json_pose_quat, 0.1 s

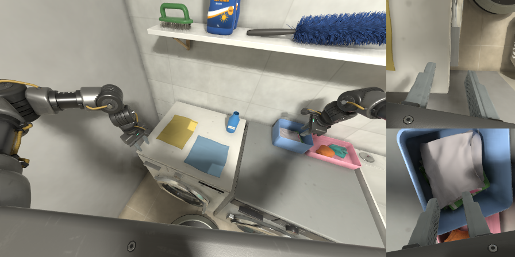R 628 -565 452, 27 -5 -96, 91 -30 28, 30. L 461 292 447, -2 -11 -99, -87 49 -4, 39. Base. Head 5 50. Camera 127 7 1008, 64 6 -77, 9 -100 0
{"right": {"position": [0.628, -0.565, 0.452], "rotation": [0.102, 0.801, 0.582, 0.097], "gripper": 0.030}, "left": {"position": [0.461, 0.292, 0.447], "rotation": [0.036, 0.504, -0.862, 0.043], "gripper": 0.039}, "base": [0.000, 0.000, 0.000], "head": [0.089, 0.871]}

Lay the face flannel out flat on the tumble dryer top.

{"right": {"position": [0.626, -0.560, 0.452]}, "left": {"position": [0.460, 0.290, 0.447], "rotation": [0.036, 0.508, -0.859, 0.043]}}
